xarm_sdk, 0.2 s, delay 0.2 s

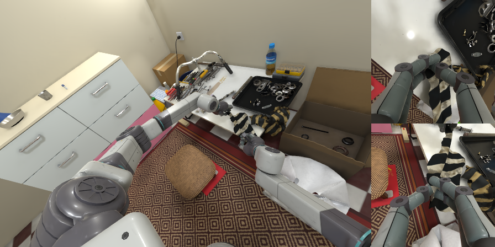R 648 326 449, 40 71 -58, 92 -30 26, 0, tips 0 -4 145, 12 2 147, -12 6 145. L 769 503 451, 56 3 -83, 65 -64 41, 0, tips 0 1 144, 12 3 144, -12 -4 148. Camera 320 70 1123, 26 65 -71, 66 -66 -36
right.set_servo_cartesian([648.3, 325.9, 449.2, 155.6, -50.7, 91.1])
right.set_gripper_position(0)
right.move_thumb(0.0, -3.8, 145.1)
right.move_index(11.5, 1.6, 147.2)
right.move_middle(-11.5, 5.6, 145.1)
left.set_servo_cartesian([768.8, 502.6, 451.0, 153.9, -22.3, 55.8])
left.set_gripper_position(0)
left.move_thumb(0.0, 0.7, 144.2)
left.move_index(11.5, 3.4, 144.4)
left.move_middle(-11.5, -3.6, 148.3)

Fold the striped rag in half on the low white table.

right.set_servo_cartesian([631.2, 337.7, 428.9, 147.4, -46.6, 102.5])
right.move_thumb(0.0, 15.5, 133.7)
right.move_index(11.5, -15.8, 137.5)
right.move_middle(-11.5, -6.4, 139.5)
left.set_servo_cartesian([752.2, 513.3, 430.3, 147.9, -22.0, 55.7])
left.move_thumb(0.0, -17.5, 133.5)
left.move_index(11.5, 15.4, 137.4)
left.move_middle(-11.5, 16.7, 137.5)
